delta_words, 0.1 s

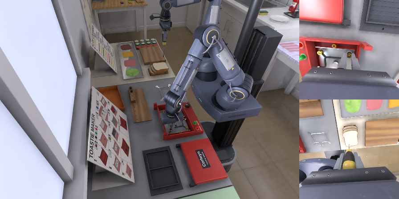R 96 581 1238, 0 100 0, -20 0 98, 29. L 109 825 638, 1 100 0, -98 1 -20, 13. Base. Camera 1691, -1 69 73, 100 1 0

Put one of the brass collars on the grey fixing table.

R right 0 close 29 L up 4 near 1 tipaway 0 close 13 B500500500
